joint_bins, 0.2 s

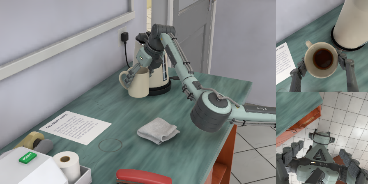R joints 153 15 -98 88 -29 101 -105, 333 27 259, 0 0 -100, 0 -100 0, 116. L joints 13 102 8 91 89 -81 24, 519 616 105, 49 21 -85, 39 -92 0, 77. Torso joints 216. Camera -591 962 614, 86 -27 -43, -30 -95 -1

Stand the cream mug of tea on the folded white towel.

128 128 128 128 128 128 128 255 161 96 129 138 97 93 128 135 128
